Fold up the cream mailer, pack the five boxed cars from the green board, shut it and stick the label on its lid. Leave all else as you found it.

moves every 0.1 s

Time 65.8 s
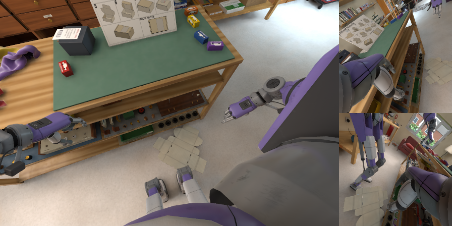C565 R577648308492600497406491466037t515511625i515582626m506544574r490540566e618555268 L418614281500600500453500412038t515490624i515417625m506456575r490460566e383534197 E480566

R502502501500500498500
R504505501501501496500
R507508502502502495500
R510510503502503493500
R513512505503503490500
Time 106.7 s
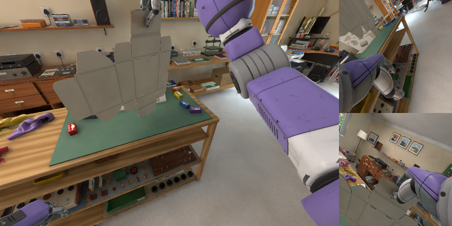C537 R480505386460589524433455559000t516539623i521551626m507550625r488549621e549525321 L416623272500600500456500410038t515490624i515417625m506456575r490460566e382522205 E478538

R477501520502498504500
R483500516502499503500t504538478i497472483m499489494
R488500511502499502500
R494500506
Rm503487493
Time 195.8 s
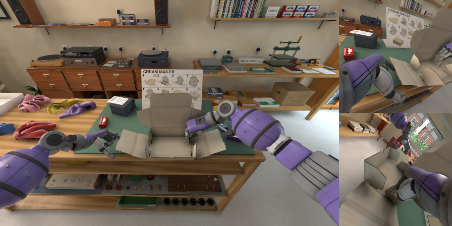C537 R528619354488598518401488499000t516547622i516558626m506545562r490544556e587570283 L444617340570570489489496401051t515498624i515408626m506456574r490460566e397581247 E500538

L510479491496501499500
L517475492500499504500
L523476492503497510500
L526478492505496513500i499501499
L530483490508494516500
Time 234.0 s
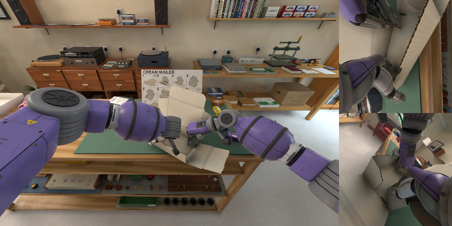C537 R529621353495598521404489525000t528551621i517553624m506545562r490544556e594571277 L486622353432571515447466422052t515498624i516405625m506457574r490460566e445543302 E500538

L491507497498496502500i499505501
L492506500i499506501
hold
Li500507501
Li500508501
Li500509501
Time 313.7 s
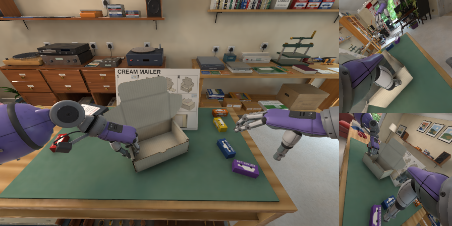C537 R564571309481597517428475565096t515488623i521606624m504606625r488607622e629529223 L469596316510599502402511484000t520461624i516444624m506455563r490457555e388546262 E500538

L500500500501511500500
L500500500500516500500
L500501500499518500500
L500501501500519500500
L500500501500519500500
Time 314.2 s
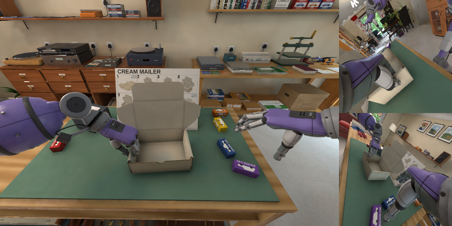C537 R564571309481597517428475565096t515488623i521606624m504606625r488607622e629529223 L469596316510599499401510513000t518461624i516443624m506455563r490457555e392547268 E500538

L500500500500517500500
L501500500500513500500
L501500500500507500500
L500500500
hold
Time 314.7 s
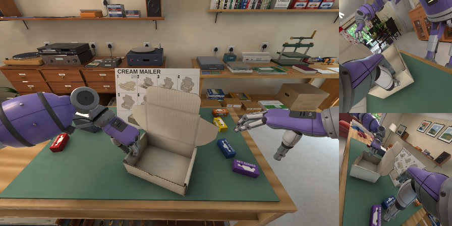C537 R564571309481597517428475565096t515488623i521606624m504606625r488607622e629529223 L469596316510599497406510532000t515461623i516443624m506455563r490457555e396548272 E500538

hold
L500502500
L500504500t507467483
L500503500500498500500
L500501500500496500500t513467483i508538474
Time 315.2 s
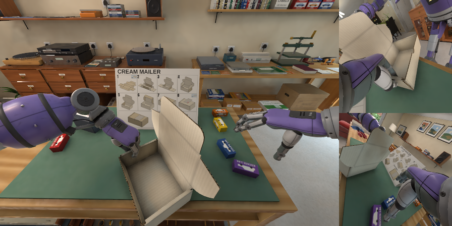C537 R564571309481597517428475565096t515488623i521606624m504606625r488607622e629529223 L469597316510599498405510530000t507460622i517445623m506455563r490457555e396549272 E500538

L499501500500494500500
L499501501500492499500
L500501501500490499500t515467483i508537474e494495494
L500501501500489500500
L500501501500489500500t517466482
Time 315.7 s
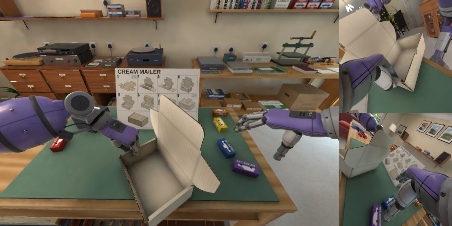C537 R564571309481597517428475565096t515488623i521606624m504606625r488607622e629529223 L469597316511599499402511515000t507461623i518446623m506455563r490457555e393547269 E500538

L500501500500489500500
L499501501500490500500
L500501501500491500500t519465481i508535475
L500501501500493500500
L500501501500495500500
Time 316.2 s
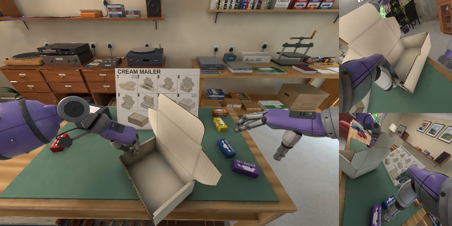C537 R564571309481597517428475565096t515488623i521606624m504606625r488607622e629529223 L469597316510599501401511498000t506460622i518447622m506455563r490457555e390546265 E500538

L500501501500497500500
Lt521465480i508535476
hold
hold
Lt512480493i503519490
L499500500t500499500i500499500
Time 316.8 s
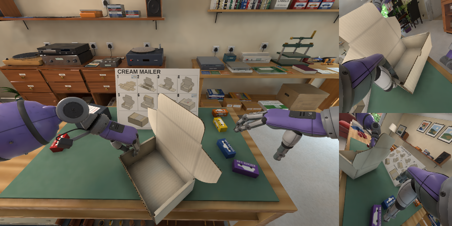C537 R564571309481597517428475565096t515488623i521606624m504606625r488607622e629529223 L469597316511599501401511495000t505462622i518447623m506455563r490457555e390546265 E500538

Lt500501500
Lt501501500i500498500
L500500501500496500500t502502500i500499500
L500500501500493500500t502502500i500498500
L500500500500490500500t506508501i499492501m500502503r500501504
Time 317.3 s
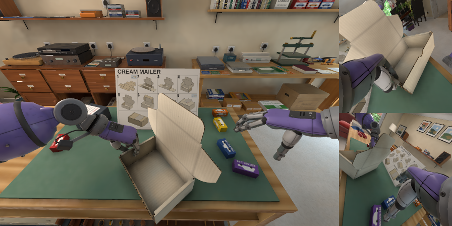C537 R564571309481597517428475565096t515488623i521606624m504606625r488607622e629529223 L469597317510599502401510488000t505465622i518444623m506455563r490457556e389546264 E500538

L501500499500487500500t510509502i498488502m500502505r500503506
L500500499500485500500t512508502i497487502m500502507r500503507
L500500500500484500500t511505501i497489502m500500506r500501506
L500500500500484500500t505499501i498498501m500499506r500500505
L500500500501483500500t502487497i501511498m500499503r500499502
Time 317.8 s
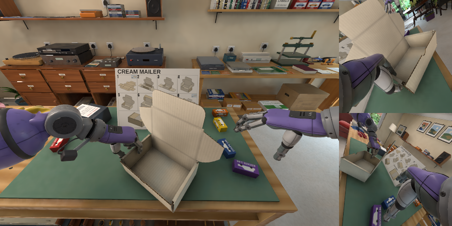C537 R564571309481597517428475565096t515488623i521606624m504606625r488607622e629529223 L469597316509599505409510460016t516474625i515428626m506457573r490460565e386545259 E500538

L500500499501482500500t500472491i504527491m500499499r500499498
L500500499500483499500t504461483i506537484m500500497r500500497
L501500500500485499500t504471487i504526488m500500497r500500497
L500500500500487500500t504481492i503518493m500500497r500500497
L500500500500489500500t501490497i500511497m500500497e500498500
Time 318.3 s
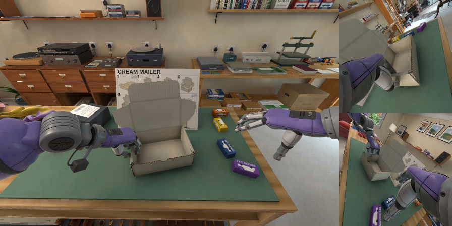C537 R564571309481597517428475565096t515488623i521606624m504606625r488607622e629529223 L469597316508599508424511436000t516460622i518440624m506456569r490459561e385545257 E500538

L500500500500491500500t500498500i498503499m500500497r500500497
Lt501503501i498498500m500500497
L500500500500498500500t502503501i499497501m500500497r500499497
L500500500t502503501i499497501m500499499r500499499
Lt502500500i499500500m500499501r500499501
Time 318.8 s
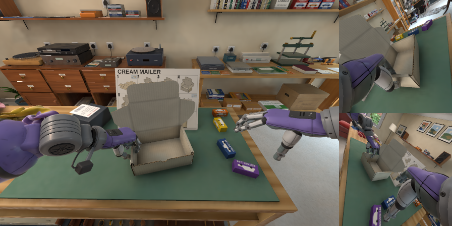C537 R564571309481597517428475565096t515488623i521606624m504606625r488607622e629529223 L469597316507599508429511431004t516465624i515436625m506456566r490458559e385544257 E500538

Lt500498500i500502500m500500502
Lt499505501i500496501m500500502r500500503
Lt499518501i500486501m500500502r500501505
Lt499526500i499480500m500500508r500501506
Lt500521500i500484500r500501505
hold
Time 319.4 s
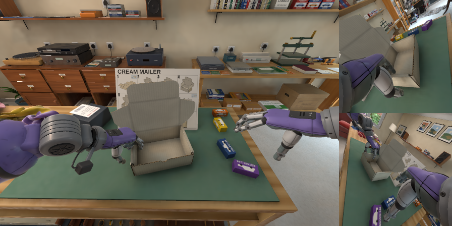C537 R564571309481597517428475565096t515488623i521606624m504606625r488607622e629529223 L469597316507599508429511431038t515489624i515416626m507456574r490460566e385544257 E500538

Li500497500
Lt500502500
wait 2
L500498500
L500486500
L499474500
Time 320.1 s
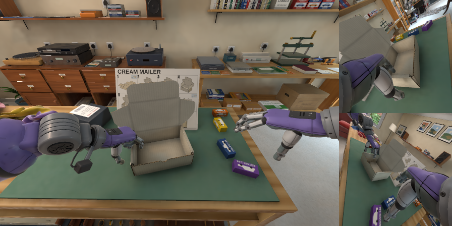C537 R564571309481597517428475565096t515488623i521606624m504606625r488607622e629529223 L469594316507599508429511431042t515492624i515415626m506456574r490460566e385544257 E500538

L491470502499497500500
L480473506499493500500
L462484511499487500500
L446495515499482500500
L439501516499478500500
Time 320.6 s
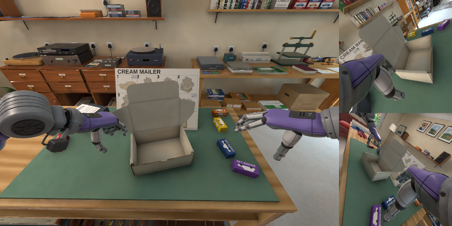C537 R564571309481597517428475565096t515488623i521606624m504606625r488607622e629529223 L453584321506600508443510419042t515492624i515415626m506456574r490460566e380538248 E500538

L439503517500477501500
L440504517499477501500
L439504517499476501500
L442504516500477501500
L444505516500478501500
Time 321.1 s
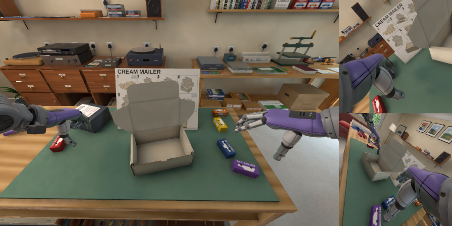C537 R564571309481597517428475565096t515488623i521606624m504606625r488607622e629529223 L420585330502600508483508402042t515492624i515415626m506456574r490460566e377535237 E500538

L445506516499479500500
L448507515499481500500
L451508514500482501500
L455507513500485501500
L472505508500491500500
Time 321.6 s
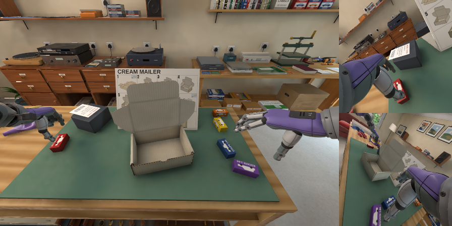C537 R564571309481597517428475565096t515488623i521606624m504606625r488607622e629529223 L392589338499600507518507402042t515492624i515415626m506456574r490460566e377536238 E500538

hold
R500500500
L501500500500500501500
hold
hold
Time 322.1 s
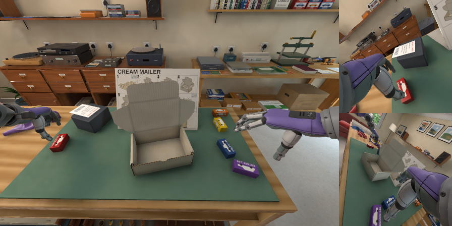C537 R564571309481597517428475565096t515488623i521606624m504606625r488607622e629529223 L389590338499600507521507402042t515492624i515415626m506456574r490460566e378537238 E500538

Lt500502500i501497500m499500504r500500501
Lt500508501i502490501m499499521r500501513
Lt500515500i504485500m498478542r499492537
Lt500516498i505487499m498445543r497456552
Lt500511498i504490498m499447527r498439540
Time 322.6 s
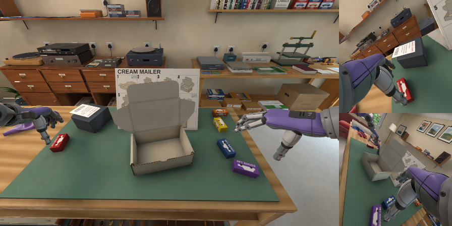C537 R564571309481597517428475565096t515488623i521606624m504606625r488607622e629529223 L390590338499600507521507402084t515508624i520398625m504420623r488436617e378537238 E500538

Lm500463508r499450516
Lm500483500r500473500
Lr500488498
L500502500t500498501i500503501m500501499r500498499
L497510498t500494502i500502501m500501500
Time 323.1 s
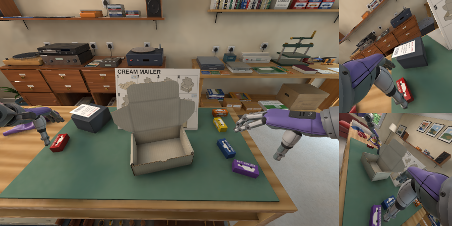C537 R564571309481597517428475565096t515488623i521606624m504606625r488607622e629529223 L389590338499600507521507402096t515511623i521397625m504396625r488396622e378537238 E500538

L495519496500501500500t500486504i500506502m500503501
L496525496t500497501i500501500m500501500
L499528498t500503499i500499500
L501525500
L500519500
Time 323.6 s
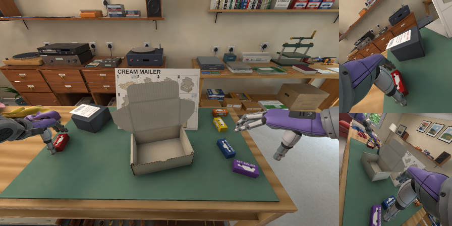C537 R564571309481597517428475565096t515488623i521606624m504606625r488607622e629529223 L388604337499600507520507402094t515508624i521399626m504398625r488398622e378539238 E500538

L499509500
L500502500
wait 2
L500500500t500496500i500499500m500503500r500502500
Lt500490500i500505499m500508500r500507500
Lt500487500i500509500m500512500r500511500
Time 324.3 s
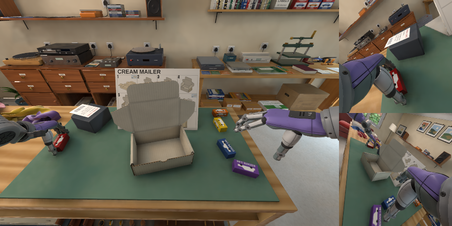C537 R564571309481597517428475565096t515488623i521606624m504606625r488607622e629529223 L388605337499600507520507402088t515503624i521401626m504401625r488401622e378540239 E500538

Lt500490500i500510499m500512500r500511500
Li500504500m500505500r500504500
Lt500501500i500504500m500499500r500504500
Lt500481500i500508501m500504500r500504500
Lt502463495i500517500m500510499
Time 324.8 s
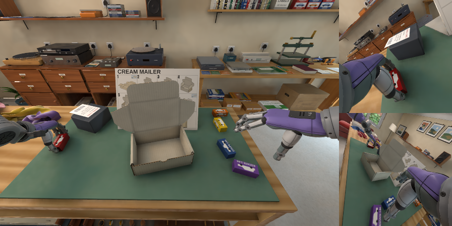C537 R564571309481597517428475565096t515488623i521606624m504606625r488607622e629529223 L388605337499600507520507402071t515494625i521409626m504409625r488413622e378540239 E500538

Lt504450488i500526498m500515498
Lt504453488i499527498m500516498
Lt503455489i499528498
Lt502460491i499524498m500516498
L500498500t502468494i500520499m501512499
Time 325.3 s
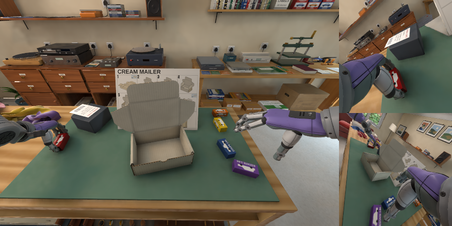C537 R564571309481597517428475565096t515488623i521606624m504606625r488607622e629529223 L388605337499600507520507402069t515492625i520408625m504408625r488414622e378540239 E500538

L500485500t501477497i500514500m501509499
L501470500t500484499i500510501m501507500
L505455499t500489500i500507501m500505500
L510444498t500492500i500506501m500504500
L514438498t500489500i500507501m500506500
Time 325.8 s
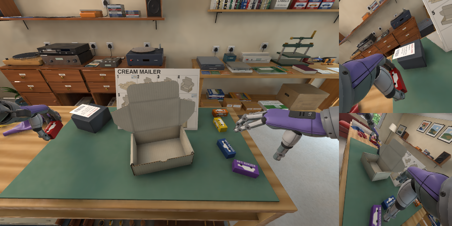C537 R564571309481597517428475565096t515488623i521606624m504606625r488607622e629529223 L391583337498600507520507402071t515494625i521408626m504408625r488414622e377536236 E500538

L518438497t501477498i500513500m500509499
L528444495t502462493i499522499m500513499
L540451494t503453488i499527497m500516498
L553465492500499500500e505495522
L560480490t503457490i500526498
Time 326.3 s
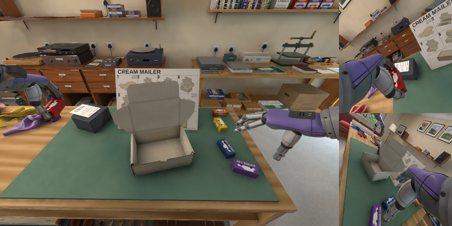C537 R564572309481597517428475565096t515488623i521606624m504606625r488607622e629529223 L412558333498600508521508403069t515492625i521408625m504408625r488414622e379533243 E500538

L564490490t502463493i500522499m500513499
L565497490t501472496i500517500m500511499
L565500490t501481498i499512500m500508499
L567501489t500487499i500509500m500506500e526499547
L565502489499499500500t500491500i500507501m500505500e532497549
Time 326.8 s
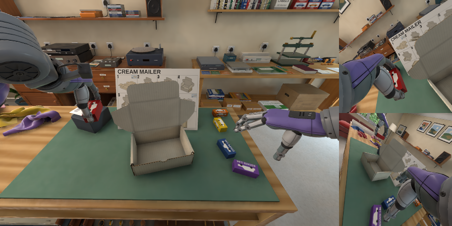C537 R564571309482597517428475565096t515488623i521606624m504606625r488607622e629529223 L448556327498600508521508403070t515493624i521408625m504408625r488414622e388533264 E500538

L562503489t500492500i500505501e536498547
L562510489t500486500i500509501m501507500e538495543
L556518491t501474497i500515500m501509499e536485534
L543529493t503459492i499524499m500514499e527485523
L532539494500500499500t504453488i499527497m500516498e524500517
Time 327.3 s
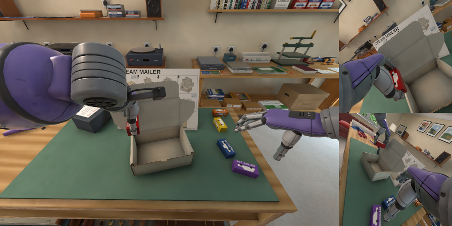C537 R564572309481597517428475565096t515488623i521606624m504606625r488607622e629529223 L477567322498600507522508403069t515493624i521409626m504408625r488414622e407528285 E500538

L524547496t503455489i499527498e519518513
L518545497t503459491i500525498m500515498e517524510
L510528498t502466494i500521499m500512499e510516505
L504510499500500500500t501474497i500516500m500510500
Lt501483499i499511501m500507500
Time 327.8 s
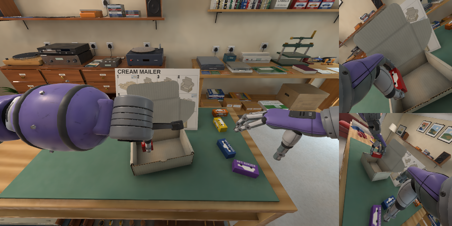C537 R564571309481597517428475565096t515488623i521606624m504606625r488607622e629529223 L484582321498600507522507403069t515493625i521408625m504408625r488414622e414536290 E500538

Lt500488499i500508500m500506500
L500502500t500492500i500506500m500504500
L502516500t500486499i500510500m500507499
L504532501t501473497i499516500m500511499
L503541501t503460492i499523499m501514499e505520500
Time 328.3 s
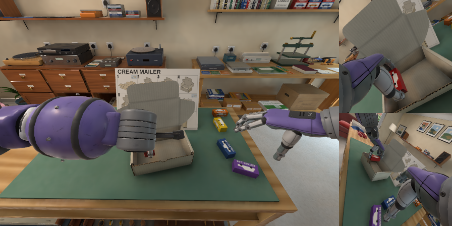C537 R564571309481597517428475565096t515488623i521606624m504606625r488607622e629529223 L485591321498600507522507403070t515493624i521409625m504409625r488414622e415541290 E500538

L501541501e503520498
L500533500t502462493r500501500e503516498
L500522499t502467495i500520500m500513499
L500511499t501473496i500516500m500510499
L500503500t501480498i500512500m500508499
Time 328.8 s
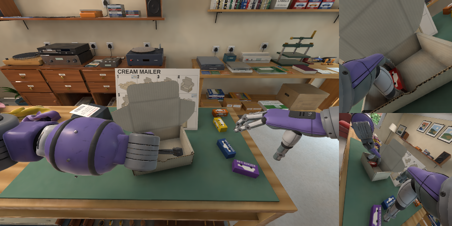C537 R564571309481597517428475565096t515488623i521606624m504606625r488607622e629529223 L485604321498600507522507403070t515493624i521408625m504408625r488415622e416548289 E500538

Lt500485499i500509500m500507500
Lt500488500i500508501m500506500
R500503500499498499500t500503501i500497501m500496500r500497500 Lt500491500i500506501m500505500
R502515499497488495500t500506502i500498501m500498501r500496500 Lt500496500i500502500m500502500
R504530498494477491500t500512503i500496502m500497501 L500501500t500499500i500499500m500499500r500499500
R504540498494474490500t500501500i500498500m500499500 Lt500501500i500498500m500498500r500498500
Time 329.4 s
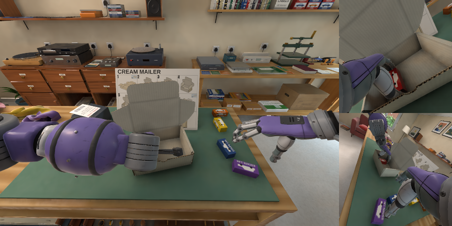C537 R565581308488599507413486548091t515496625i521602625m504603626r488603622e628532229 L485604321498600507522507403073t515495624i521407625m504407625r488414622e416548289 E500538

R503541497495476491500i500499500 L500496500i500498500m500498500r500497500
R501526498497486495500 L500476500t500502500i500498500m500498500r500497500
L500454500t500506500i500495500m500495500r500493500
R501500499500500499500 L499444499500501500500t500508500m500495500r500492500e498468503
L497441499500503500500t500506500i500499500m500498500e494465500
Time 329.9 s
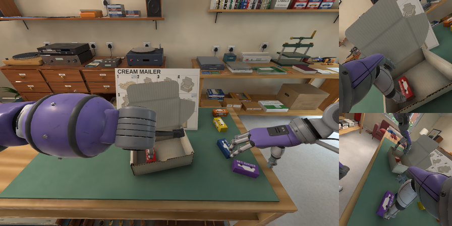C537 R566590307493600502406493532095t515492624i521602625m504602625r488603622e627538237 L485584321499600508521508403086t515502624i521401625m504401625r488405622e415539290 E500538

L493440498501509500500t500502500i500502500m500501500e485467492
L486439495502515500500m500503500e475469482
L471447490503522500500t500499500i500501500e452479462
L455460485505529499500
R499500500 L445479481505531498500e431514415
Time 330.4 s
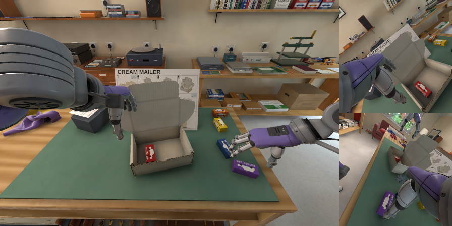C537 R566590307493600502406493533095t515492624i521602625m504602625r488603622e627538237 L469557316504599514482514403084t515503624i521404625m504404625r488404622e394527273 E500538

L441494480504531498500e443520402
L446505482504529499500e462510403
L453511485504527499500
L461520488504524498500
L470534492503522497500
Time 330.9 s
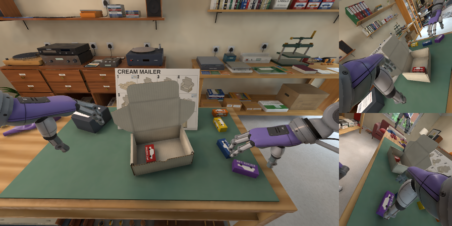C537 R566590308493600502406493533095t515492624i521602625m504602625r488603622e627538237 L444563307514597517437522426084t515503624i521404625m504404625r488404622e376530226 E500538

L480538496502518498500
L490523499501509499500
hold
hold
L500500499500500500500
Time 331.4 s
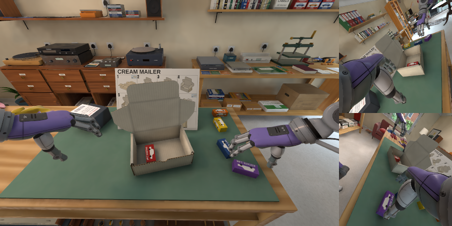C537 R566590308493600502406493533095t515492624i521602625m504602625r488603622e627538237 L441571307518597516429524434084t515503624i521404625m504404625r488404622e376529221 E500538

L499500500
hold
L500500500
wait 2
R502509496
R504520493500501500500
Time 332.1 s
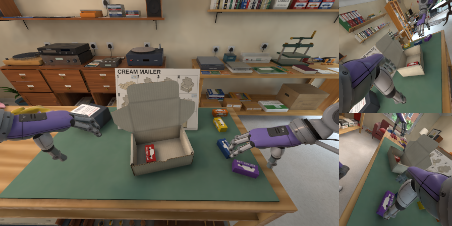C537 R567591307493600502406493533095t515492624i521602625m504602625r488603622e627538236 L441571306518597516429525434084t515503624i521404625m504404625r488404622e376529221 E500538

R503526495
R501528498
R500525500
R500518501
R500510500
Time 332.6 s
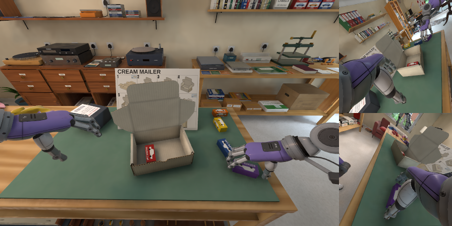C537 R567604306493600502406493533095t515492624i521602625m504602625r488603622e627540236 L441571306518597516429524434084t515503624i521404625m504404625r488404622e376529221 E500538

hold
hold
hold
Rt500507500i500493500m500494500r500495500
Rt500513500i500488500m500489500r500490500
Rt500513500i500488500m500488500r500489500
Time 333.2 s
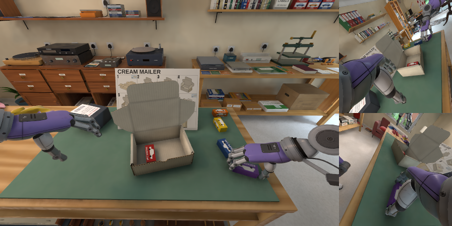C537 R567605306493600502406493533077t515501624i521592625m504594625r488596622e627541236 L441571306518597516429524434084t515503624i521404625m504404625r488404622e376529221 E500538

Rt500504500i500498500m500498500r500492500
Rt500519500i500490501m500495500r500493500
Rt502536496i500480500m500490499r500496500
Rt503546491i500473498m500486499r500494500
Rr501493500
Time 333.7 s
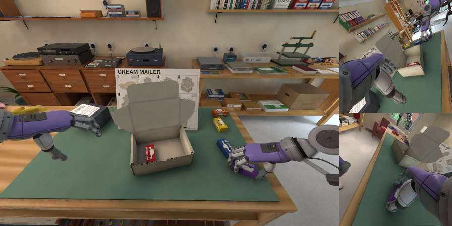C537 R567605306493600502406493533056t518512625i522573625m503595625r486594622e627541236 L441571306518597516429524434084t515503624i521404625m504404625r488404622e376529221 E500538

Rt500542488i499487497m501478498r501494500
Rt497532492i499501499m502479498r502495500
Rt495522496i499507501m503481499r502496500
Rt494512498i499511501m503483499r502497500
R500491500t494507499i499513501m503484500
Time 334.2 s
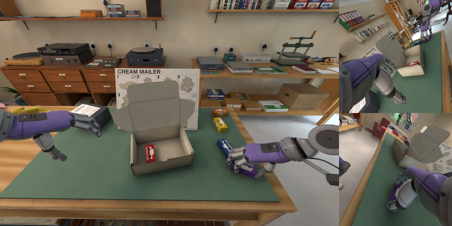C537 R567605306493600502406493533060t516512625i521577625m503596625r487596621e627541236 L441571306518597516429524434084t515503624i521404625m504404625r488404622e376529221 E500538

R499476500t495506499m502486499r502497501
R490463502500504500500t497505500i499505500
R476454506500509500500t499505500m501489500
R460457509500515500500t501506500i499501500m501490500r500497500
R447465512500520500500t502511499i499499499m501488499r500496500e492506531
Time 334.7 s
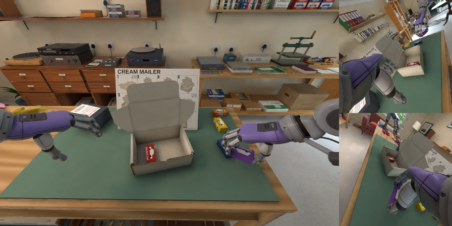C537 R554584309494600503413494549065t514507625i521583626m504593626r488593622e627539239 L441571307518597516429524434084t515503624i521404625m504404625r488404622e376529221 E500538

R439476513499523500500t502517499i499496500m501486499r500496500
R435486514500525500500t501522498i499494500m501486499r500495500
R433494515500526501500t500518499i499497500m501489499r500498500
R434498515501525501500t499514499i499500500m502490499
R434501515501525501500t498511500i499503500m502491500r500499500e437515567
